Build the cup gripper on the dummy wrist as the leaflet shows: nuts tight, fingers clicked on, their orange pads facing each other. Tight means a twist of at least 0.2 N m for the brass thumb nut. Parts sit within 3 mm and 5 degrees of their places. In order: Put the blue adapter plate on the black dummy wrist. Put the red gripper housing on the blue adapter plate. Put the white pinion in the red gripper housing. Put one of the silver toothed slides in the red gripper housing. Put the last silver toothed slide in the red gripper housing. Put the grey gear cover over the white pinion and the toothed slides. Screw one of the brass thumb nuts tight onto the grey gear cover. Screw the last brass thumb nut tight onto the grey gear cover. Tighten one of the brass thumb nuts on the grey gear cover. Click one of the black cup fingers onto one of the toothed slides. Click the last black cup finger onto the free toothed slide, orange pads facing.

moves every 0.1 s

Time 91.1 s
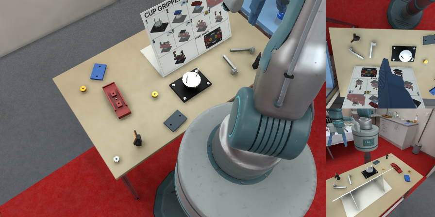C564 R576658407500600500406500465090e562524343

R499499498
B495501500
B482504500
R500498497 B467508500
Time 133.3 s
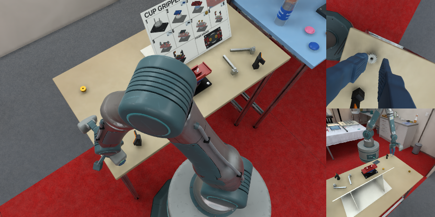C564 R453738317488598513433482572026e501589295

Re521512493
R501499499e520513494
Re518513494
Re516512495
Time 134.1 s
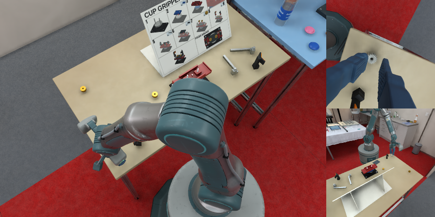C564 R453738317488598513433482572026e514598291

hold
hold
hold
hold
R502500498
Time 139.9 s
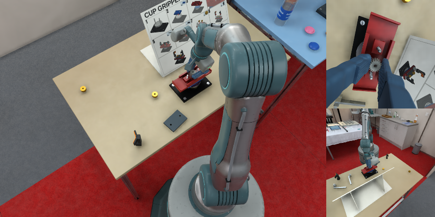C564 R530723402488598515442481579020e543600317

hold
hold
R500500498501501500500
R500503497
R500504497501501500500
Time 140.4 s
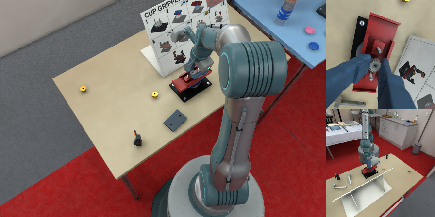C564 R530723402489598516443480580020e543600317

R500504498
R500503499
R500502499
hold
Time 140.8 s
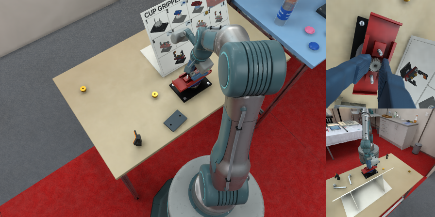C564 R530725402489598516443480580020e543601318

hold
hold
R500499499500500500514
R500498499500500500505
hold
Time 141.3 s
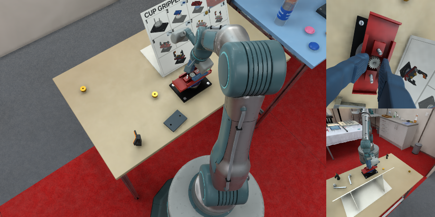C564 R530724402489598517443480580030e543601318

hold
hold
hold
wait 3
R499499500
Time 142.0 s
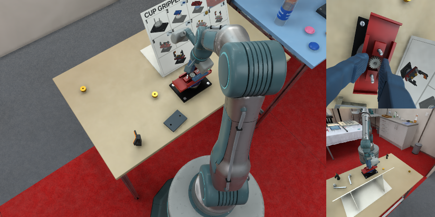C564 R530725401489598516443481580025e543601318

R499495500
R500488501
R505475501501505500500
R512466502500511500505
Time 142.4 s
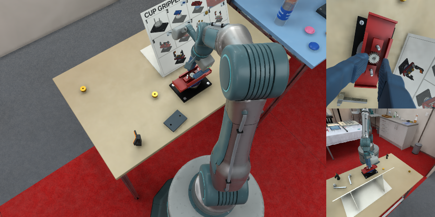C564 R531720402489598516445480581025e543600315

R525468505498522499500
R539479509496533498500
R552492513494542498500
R559500515494548499500
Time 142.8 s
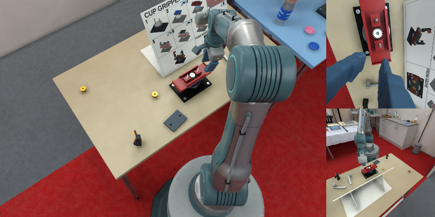C564 R548711406498599514490486599030e546599314

R563512516494550500500
R563522515494551500500
R559535515494550501500
R553541514495548502500
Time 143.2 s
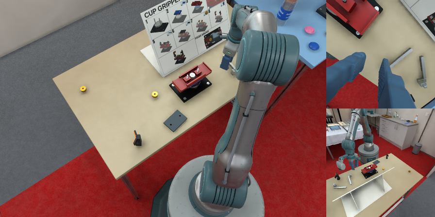C564 R572721413502600504556495583030e554606328

R543539511496542502500
R533529507498534502500
R520519503499524501500
R512512501500515500500
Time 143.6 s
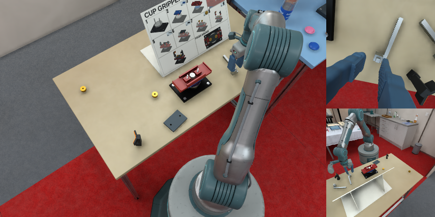C564 R584733416499600500586501552030e562614339

R505505501500507499500
R502501500
hold
hold
R499500500
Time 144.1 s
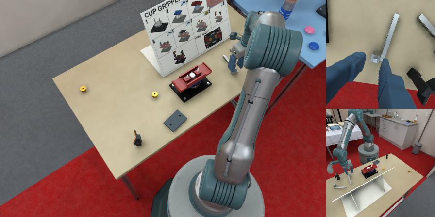C564 R585734416500600500588500548030e563615341

R498502500
R498505499
R499508498
R500511498
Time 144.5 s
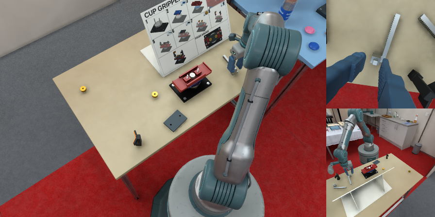C564 R585736416500600500587500549030e563616342

R500513499
R500513499
R500510499
R500506498
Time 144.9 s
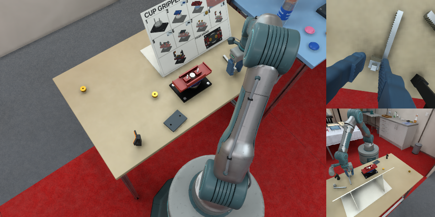C564 R585741417500600500587500549030e564618344

R499503498500500500470
R498501498
R498500498
hold
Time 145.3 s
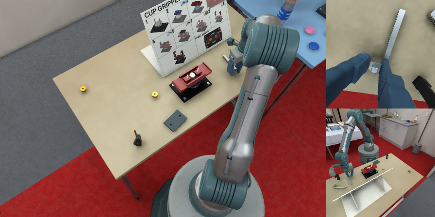C564 R585743416500600500587500549020e564618345

R499499498
hold
hold
R498493500500499501500
R495486502500496501500
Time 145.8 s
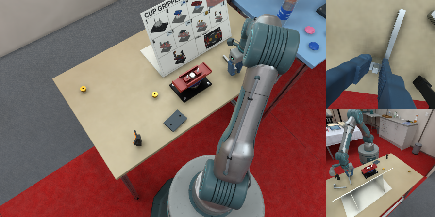C564 R584742416500600500587500549019e564618344

R487472509501488500500
R477462515501479500500
R467454524500467499500
R461455527500458500500
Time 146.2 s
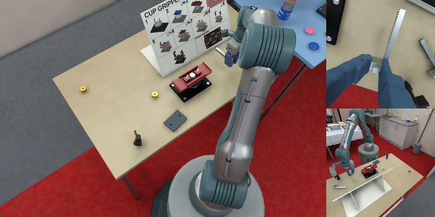C564 R576729422500600500571500571019e559615342

R455460521500452500500
R453468508500451501500
R454481489501450500500
R458492475501451501500
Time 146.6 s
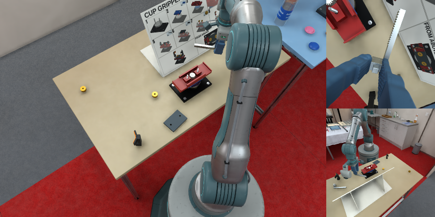C564 R558717427501600500510500599019e550612340

R466498467500454501500
R474499467499459501500
R481502472499467500500
R487506479500476500500
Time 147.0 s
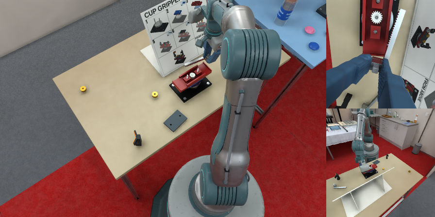C564 R547717414501600501454500589019e546606330

R493508487500486500500
R497507493500493501500
hold
hold
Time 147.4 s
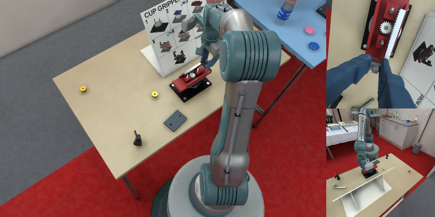C564 R545720411500600501442499581019e545606329

R500499499
hold
hold
R500499499
R501501500501500501500
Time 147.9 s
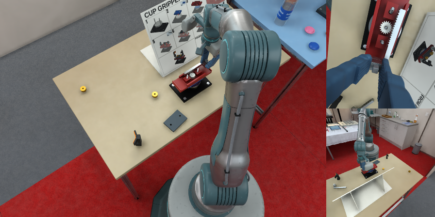C564 R545720411500600501442499582019e545606329

R502502500
R502502499
R500501499
R499501499
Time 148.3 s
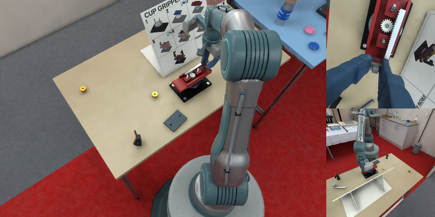C564 R546721412499600501442498582019e546606330

hold
hold
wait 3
R499500498
R499503498501500500500
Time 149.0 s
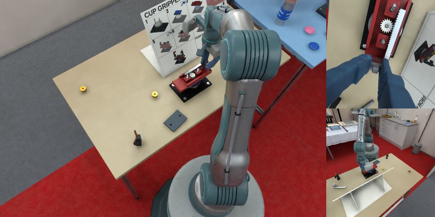C564 R546722412499600502442498582019e546606330

R499505498
R499504499
R500502499
R500501499
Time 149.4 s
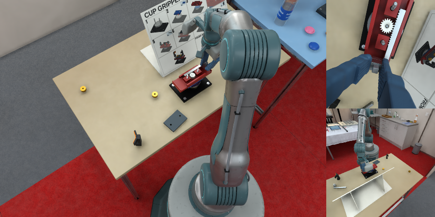C564 R546724412499600502442498581019e546607331

R500501499
R499501499
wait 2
R499500499500500500514
R499500499500500500509
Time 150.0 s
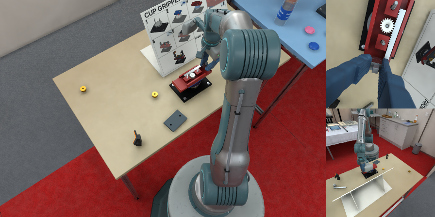C564 R545725412499600502442498581019e546607331

hold
hold
hold
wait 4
R499497499
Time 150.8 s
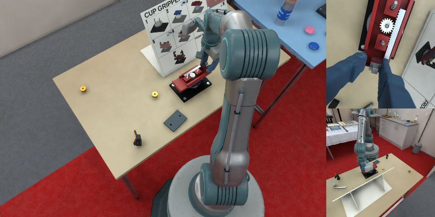C564 R545725412499600502442498581028e546607331

R499492499
R499486500500499500500
R502474502500495500500
R507464504500490500500
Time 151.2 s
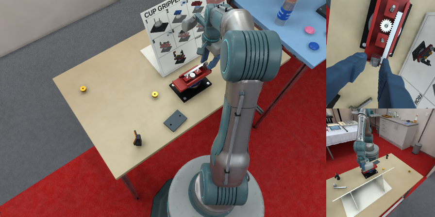C564 R546718413499600502439498579028e546606329

R515461507500480500500
R523467510500470500500
R532480514500461500500
R540491516500455500500
